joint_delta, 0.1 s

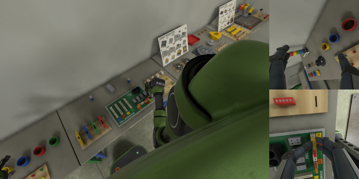R joints 39 -5 100 22 -70 138, 400 -439 65, -12 0 -99, -99 -1 12, 3, tips 0 -10 144, 12 10 146, -12 10 146. L joints 36 1 120 0 -109 0, 473 511 248, 63 47 -62, -50 -37 -78, 126, tips 0 75 145, 12 -74 147, -12 -74 147. Torso joints 775. Base. Head -37 57. Camera 88 -42 927, 43 -33 -84, -60 -80 0

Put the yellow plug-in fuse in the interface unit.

R500500498502500495497t500523487i500478489m500477488 B500500500 E501500
